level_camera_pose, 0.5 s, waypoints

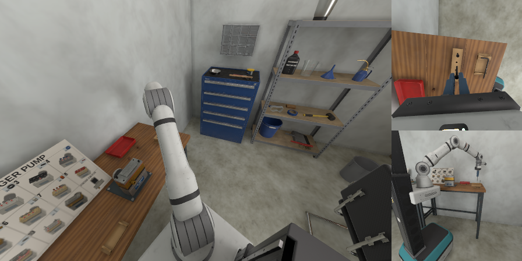R -262 548 744, 0 100 0, 99 0 -15, 9. Base. Head -51 40. Camera 1496, 0 65 76, 100 0 0
R434637436500600500599500485009 B500500500 E500500

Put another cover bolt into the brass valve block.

R428617395500600499600500508000
